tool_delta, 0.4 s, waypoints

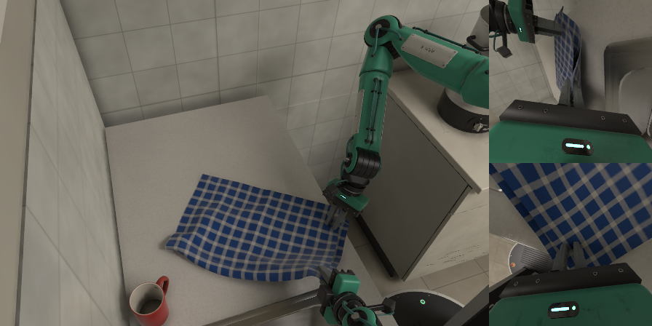R 259 955 615, -26 92 -28, -73 0 69, 13. L 193 881 426, -21 51 84, -22 81 -55, 3. Camera 973, 1 75 66, 100 -1 0

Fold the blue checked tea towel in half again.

R502512495500500500519 L500500500500500500502
